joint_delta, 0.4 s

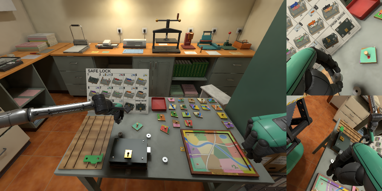R joints 4 58 18 129 107 -102 -49, 296 -260 1082, 0 0 -100, -3 100 0, 0, tips 15 59 118, 22 44 122, 5 40 120, -10 42 57, -21 42 51. L joints 76 53 -94 101 44 -53 61, 539 191 902, -1 0 -100, -100 7 1, 17, tips 16 -31 124, 24 -62 125, 7 -63 125, -10 -43 56, -22 -42 51. Torso joints 326. Base. Head 6 34. Camera 110 10 1397, 80 9 -60, 11 -99 -1

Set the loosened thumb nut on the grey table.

R500500500500501500500500t502504498i499497499m500501500r500500500l500500500 L506481482413603618301485t501490498i499506498m500503499r500500500l501500501 B500500500
